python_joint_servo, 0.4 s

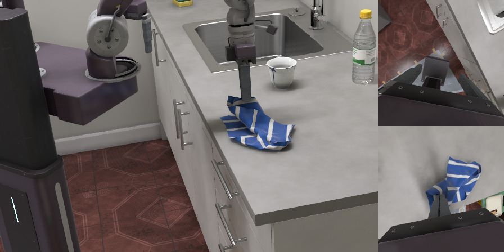R joints 49 29 116 -15 37 13, 251 -471 80, -12 -9 -99, -75 -64 15, 2. L joints -37 24 109 0 47 37, 342 -24 128, 0 0 -100, 0 -100 0, 110. Torso joints 733. Camera -1067 -1239 787, 72 53 -46, 55 -83 -9
right.servo_j([0.857, 0.503, 2.018, -0.259, 0.646, 0.220])
right.gripper.move(0.002)
left.servo_j([-0.638, 0.417, 1.910, -0.001, 0.815, 0.638])
left.gripper.move(0.110)
torso.move(0.733)

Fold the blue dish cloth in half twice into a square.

right.servo_j([0.479, 0.770, 1.918, -0.733, 0.849, 1.008])
right.gripper.move(0.000)
left.servo_j([-0.638, 0.418, 1.909, 0.000, 0.816, 0.638])
